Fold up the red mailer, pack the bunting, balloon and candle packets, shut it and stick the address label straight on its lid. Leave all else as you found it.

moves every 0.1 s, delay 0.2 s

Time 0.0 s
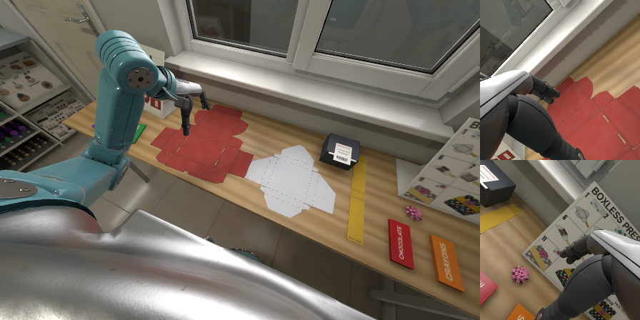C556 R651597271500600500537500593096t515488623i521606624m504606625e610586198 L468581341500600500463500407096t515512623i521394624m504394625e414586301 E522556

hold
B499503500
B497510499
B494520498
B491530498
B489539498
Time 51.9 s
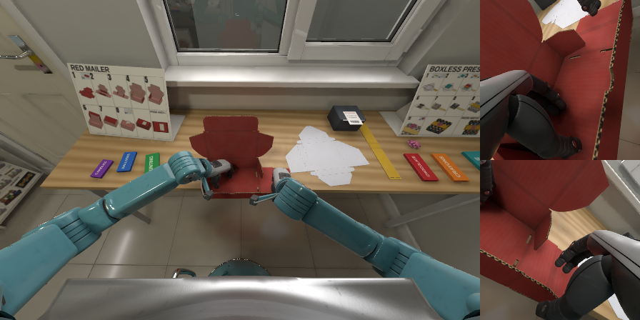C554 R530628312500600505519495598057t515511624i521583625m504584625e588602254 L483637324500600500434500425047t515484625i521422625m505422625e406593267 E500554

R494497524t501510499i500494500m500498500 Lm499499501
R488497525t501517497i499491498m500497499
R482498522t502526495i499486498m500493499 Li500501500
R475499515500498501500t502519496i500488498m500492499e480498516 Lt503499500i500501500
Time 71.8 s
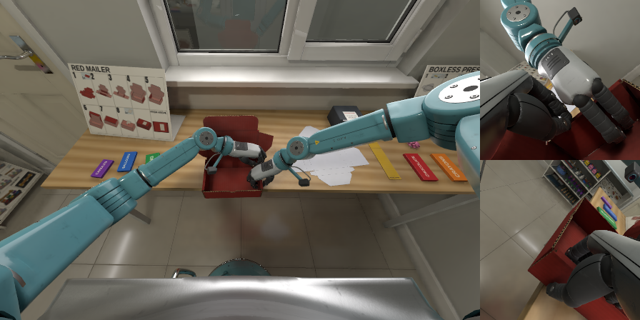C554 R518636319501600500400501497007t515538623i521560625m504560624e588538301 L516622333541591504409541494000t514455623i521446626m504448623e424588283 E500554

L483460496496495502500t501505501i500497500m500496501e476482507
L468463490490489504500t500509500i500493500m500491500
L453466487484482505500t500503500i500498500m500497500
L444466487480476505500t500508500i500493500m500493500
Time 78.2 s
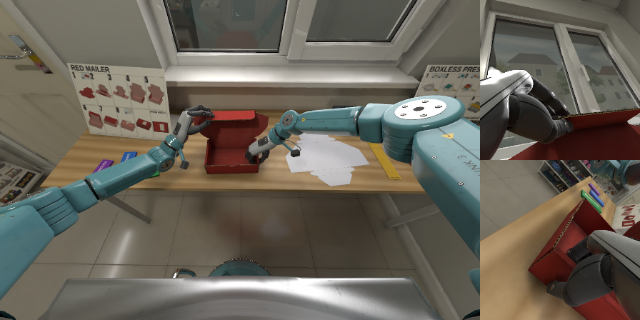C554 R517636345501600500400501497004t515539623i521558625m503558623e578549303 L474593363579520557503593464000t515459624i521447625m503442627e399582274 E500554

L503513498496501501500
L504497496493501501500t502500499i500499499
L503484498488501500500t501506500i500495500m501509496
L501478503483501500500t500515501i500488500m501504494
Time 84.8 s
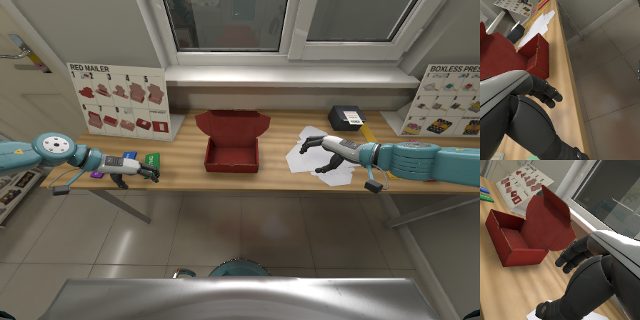C554 R557603325466593517445466576060t515509624i521584625m504584625e631531256 L415622314500600500405500469084t515503624i522404626m504404625e368536254 E500554

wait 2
B503501500
B512505498
B526511495
B539516494
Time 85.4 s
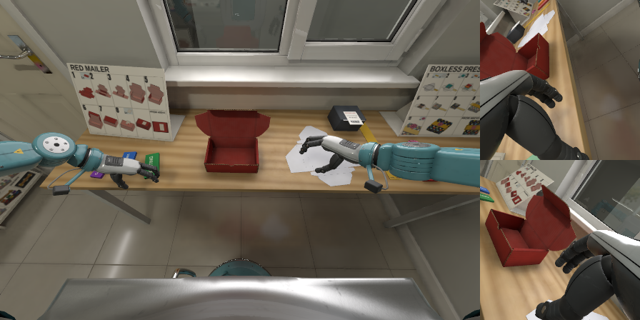C554 R557603325466593517445466576060t515509624i521584625m504584625e631531256 L415622314500600500405500469084t515503624i522404626m504404625e368536254 E500554

B545519493
B545519493
B538516493
B526511495
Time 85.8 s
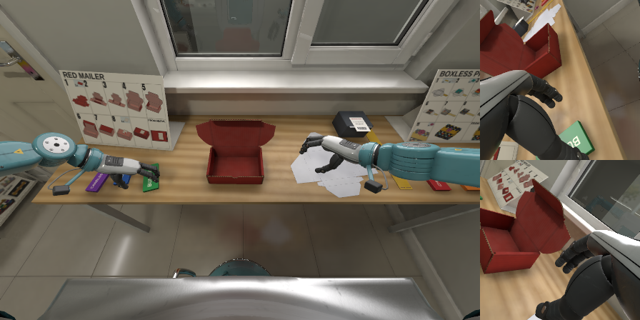C554 R557603325466593517445466576060t515509624i521584625m504584625e631531255 L415622314500600500405500469084t515503624i522404626m504404625e368536254 E500554

L501499499 B511505498
hold
hold
hold
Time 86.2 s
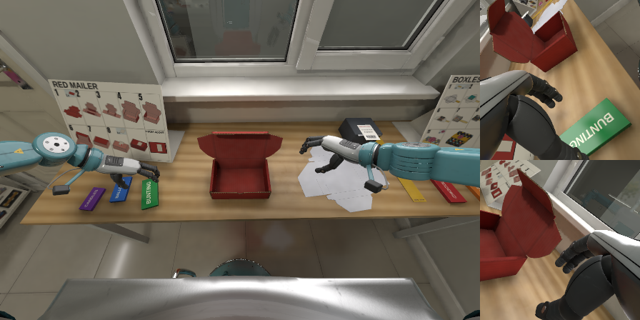C554 R557603325466593516445467576060t515509624i521584625m504584625e631531255 L415622314500600499405500469084t515503624i522404626m504404625e369535253 E500554

hold
hold
hold
L501517499
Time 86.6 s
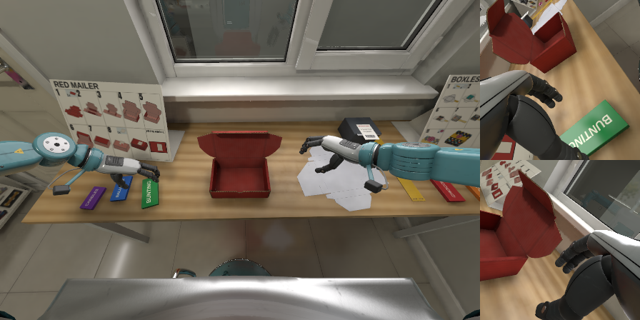C554 R557603325466593517445466576060t515509624i521584625m504584625e631531256 L415622314500600500405500469084t515503624i522404626m504404625e368536254 E500554

L501534498t500499500e504516510
L501535498e504520508
L500525499e503516505
L500516500i500501500m500501500
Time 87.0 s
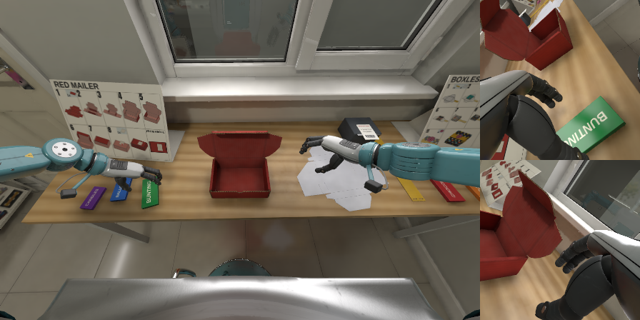C554 R557603325466593517445466576060t515509624i521584625m504584625e631531256 L415629314500600499405500469084t515503624i522404626m504404625e369538256 E500554

L500510500
L500505500
hold
hold
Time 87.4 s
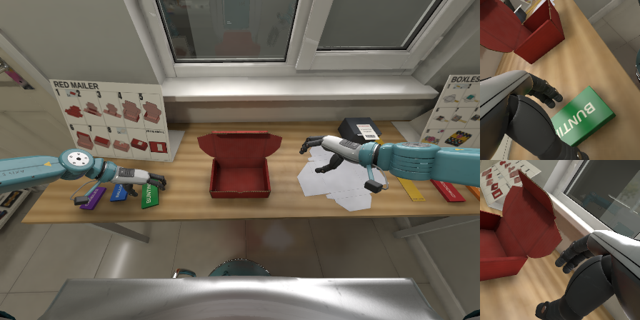C554 R557603325466593517445466576060t515509624i521584625m504584625e631531256 L415637313500600499405500469082t515502624i521405626m504404625e370543258 E500554

Lt500497500i500502500m500503500
Lt500491500i500507500m500508500
Lt500488500i500511500m500512500
Lt500488500i500511500m500512500
Lt500489500i500511500m500512500
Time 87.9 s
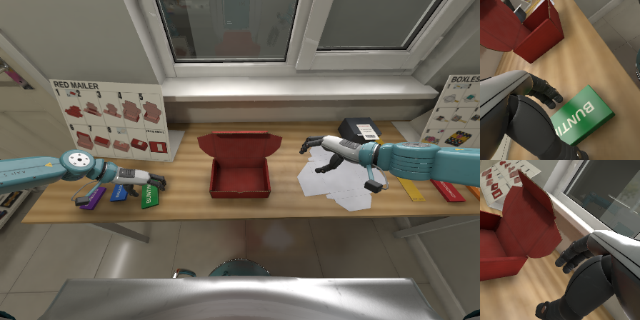C554 R557603325466593517445466576060t515509624i521584625m504584625e631531256 L415637313500600500405500469076t515499624i521407626m504408625e370543259 E500554

Lt500489500i500511500m500512500
Lt500499500i500506500m500501500
Lt500496500i500500499
Lt500490499i499502499m500501499
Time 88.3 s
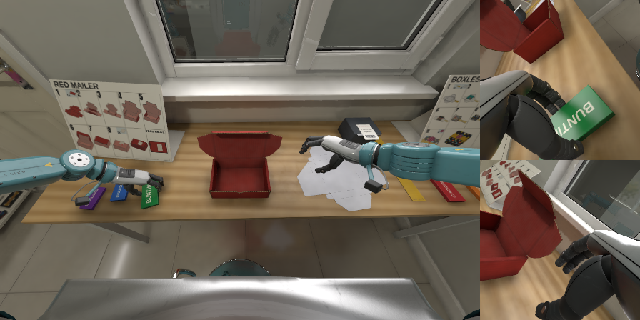C554 R557603325466593517445466576060t515509624i521584625m504584625e631531256 L415637313500600500405500469052t515488625i521420626m504421626e370543259 E500554

Lt501486498i499505499m500503499
L500499500t501488499m500504499
L500493500t501487498i500510499m500507498
L500485500m500508499
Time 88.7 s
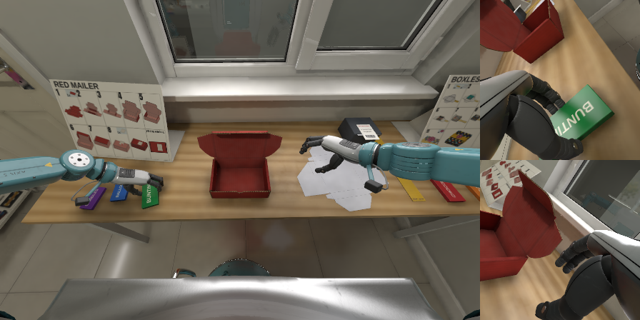C554 R557603325466593517445466576060t515509624i521584625m504584625e631531256 L415637313500600500405500469051t515486624i521420625m504419625e370543259 E500554

L501472500
L502465500m501506499
L501475500
L500491500
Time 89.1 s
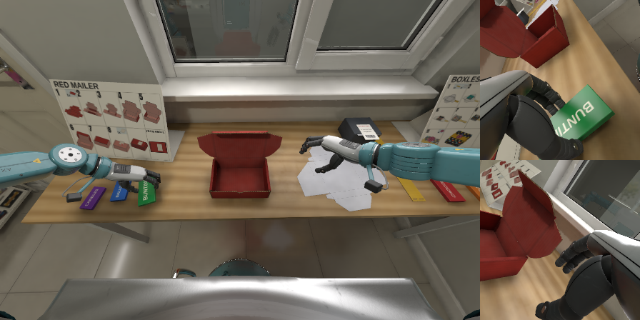C554 R557603325466593517445466576060t515509624i521584625m504584625e631531256 L415628313500600500405500469051t516487624i521421625m504421625e369541256 E500554

hold
hold
hold
hold
